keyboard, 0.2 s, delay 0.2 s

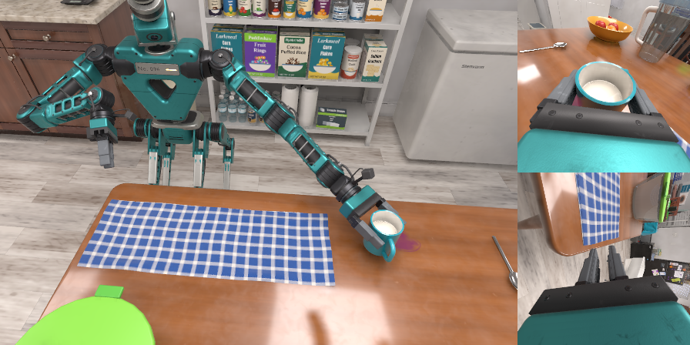R -446 655 728, 19 54 -82, 10 -84 -53, 20. L 327 673 492, 63 24 -74, -76 0 -64, 83. Camera 761, 0 69 72, 100 -1 0

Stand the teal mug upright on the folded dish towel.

L> a3 r4 x17
